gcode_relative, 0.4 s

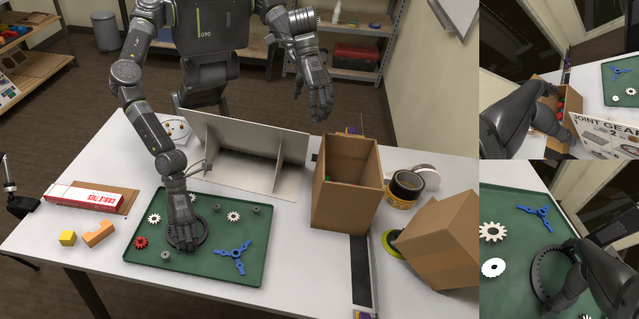R 669 -287 12, 1 0 -100, 100 -5 1, 96, tips 16 -26 115, 21 115 118, 4 116 120, -13 113 119, -29 111 98. L 621 83 351, 0 0 -100, -100 0 0, 96, tips 15 12 123, 21 -106 124, 4 -106 125, -13 -107 122, -28 -104 102. Base. Camera 1291 -379 871, -69 28 -67, 36 93 2

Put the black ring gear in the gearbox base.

T1 G91 G1 X-0.3 Y-0.1 Z6.1 A0.1 B0.1 C0.0 S96.0
T1 M100 (thumb) -0.1 9.4 1.9
T1 M100 (index) -0.8 -6.8 1.9
T1 M100 (middle) 0.3 -5.8 1.7
T1 M100 (ring) -0.1 -3.9 1.3
T1 M100 (little) 0.0 -1.8 1.5
